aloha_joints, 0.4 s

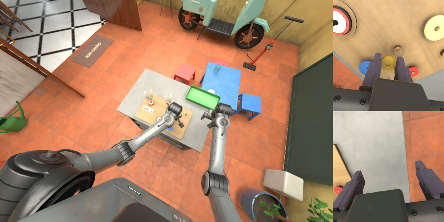R joints 21 -4 -11 74 3 -96 8, 547 -150 99, 0 0 -100, 0 -100 0, 94. L joints 8 -2 -26 86 20 -95 51, 450 88 62, 0 0 -100, 71 -71 0, 27. Torso joints 502. Camera 210 25 869, 32 16 -93, 45 -90 0
[0.143, -0.037, -0.451, 1.504, 0.344, -1.651, 0.893, 0.29, 0.373, -0.068, -0.187, 1.296, 0.057, -1.676, 0.142, 1.00, 0.502]

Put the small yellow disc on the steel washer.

[0.053, 0.017, -0.384, 1.623, 0.334, -1.672, 0.835, 0.24, 0.373, -0.068, -0.188, 1.297, 0.058, -1.675, 0.142, 1.00, 0.502]
